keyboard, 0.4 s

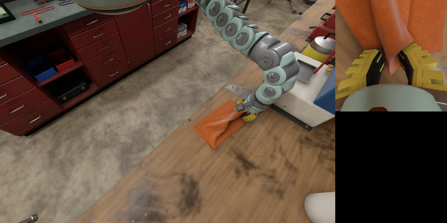R 319 506 307, -7 99 12, -51 -13 85, 24. Camera 522, 0 85 52, 100 0 0

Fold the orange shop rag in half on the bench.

> d1 f2 s1 x10
